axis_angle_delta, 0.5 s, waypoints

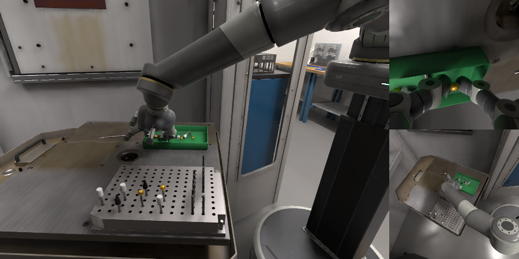R 673 -291 39, -7 -60 -80, 87 -42 24, 4, tips 0 -15 176, 30 97 176, 0 12 179, -30 97 176. Base. Camera 806 362 359, -36 -84 -41, -92 40 0

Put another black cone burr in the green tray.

position: 1.5 4.6 5.3; rotation: 0.94 -0.31 0.17 14.2; gripper: 2.5; thumb: 0.0 -1.0 0.0; index: 0.0 2.1 -1.3; middle: 0.0 1.1 0.0; ring: 0.0 2.1 -1.3
base: 0.0 0.0 0.0
